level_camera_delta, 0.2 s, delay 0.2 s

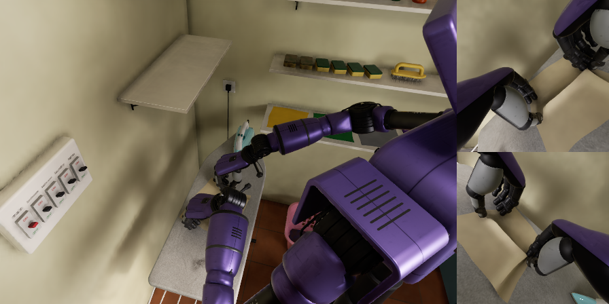R 15 1184 975, 0 100 0, -99 0 11, 0, tips 25 72 214, 36 94 219, 7 90 217, -22 91 213, -48 93 191. L -84 1183 770, 1 100 -1, 87 -1 -50, 47, tips 26 -45 217, 36 -118 219, 7 -119 219, -22 -120 212, -49 -123 191. Camera 2089, 1 69 73, 100 -2 0

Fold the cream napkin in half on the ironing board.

R500502500500500500501t503515495i499487496m500498500r500498500l500500500 L501502500500500500499t500500500i501499501m500500500r500500500l500500500
